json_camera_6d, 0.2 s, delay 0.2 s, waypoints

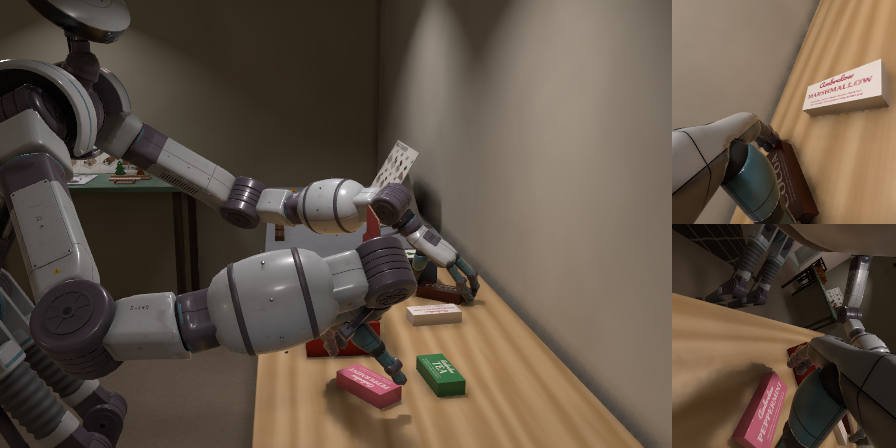R 52 240 1156, 32 81 49, -65 -18 73, 119, tips 21 -22 147, 30 138 149, 6 138 150. L 262 163 1649, 17 85 51, -86 -12 49, 119, tips 21 19 150, 30 -134 151, 6 -134 153. Base. Camera 566, 0 -97 -23
{"right": {"position": [0.052, 0.240, 1.156], "rotation": [-0.684, 0.557, -0.471, -0.654, -0.183, 0.734], "gripper": 0.119, "thumb": [0.021, -0.022, 0.147], "index": [0.030, 0.138, 0.149], "middle": [0.006, 0.138, 0.150]}, "left": {"position": [0.262, 0.163, 1.649], "rotation": [-0.477, 0.521, -0.708, -0.862, -0.119, 0.493], "gripper": 0.119, "thumb": [0.021, 0.019, 0.150], "index": [0.030, -0.134, 0.151], "middle": [0.006, -0.134, 0.153]}, "base": [0.000, 0.000, 0.000]}

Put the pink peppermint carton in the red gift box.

{"right": {"position": [0.056, 0.277, 1.170], "rotation": [-0.686, 0.559, -0.465, -0.651, -0.188, 0.735], "gripper": 0.119, "thumb": [0.021, -0.022, 0.147], "index": [0.030, 0.138, 0.149], "middle": [0.006, 0.138, 0.150]}, "left": {"position": [0.262, 0.163, 1.650], "rotation": [-0.480, 0.519, -0.707, -0.861, -0.127, 0.492], "gripper": 0.113, "thumb": [0.021, 0.011, 0.153], "index": [0.030, -0.129, 0.154], "middle": [0.006, -0.128, 0.155]}, "base": [0.000, 0.000, 0.000]}
